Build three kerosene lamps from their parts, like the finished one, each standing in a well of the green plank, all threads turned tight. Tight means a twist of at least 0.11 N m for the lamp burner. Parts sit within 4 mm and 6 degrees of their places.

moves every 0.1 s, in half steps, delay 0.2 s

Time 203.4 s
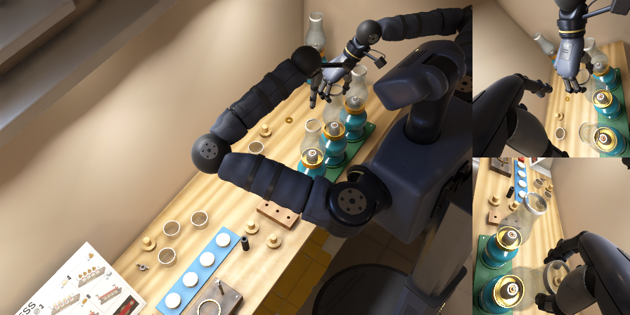C553 R545790522500600501407500463041t514517624i524572625m506575625r490543556l478542551e645746544 L525751493500600500485500401096t515512623i524396625m506394625r490459566l479460559e459724421

R509514488508500506500
R509514488508500506500
R506508492
R501502498
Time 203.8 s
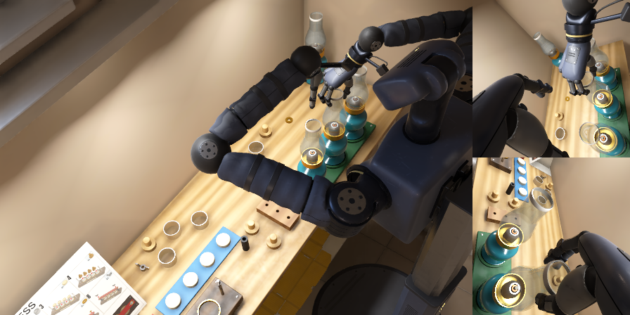C553 R546793520497600505407499463041t514517624i524572625m506575625r490543556l478542551e647747543 L525751493500600500485500401096t515512623i524396625m506394625r490459566l479460559e459724421

hold
hold
hold
Rt500518497i500492499
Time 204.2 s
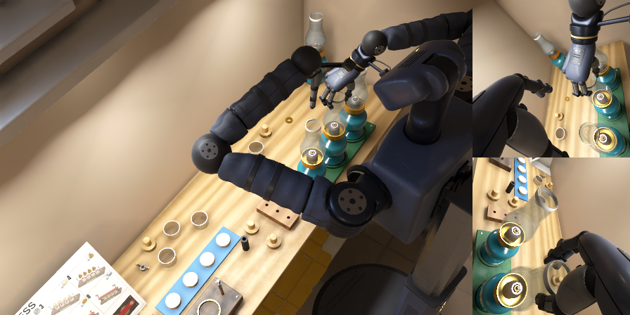C553 R547794520495600507407498463041t514517624i524572625m506575625r490543556l478542551e648748542 L525751493500600500485500401096t515512623i524396625m506394625r490459566l479460559e459724421

hold
hold
hold
hold
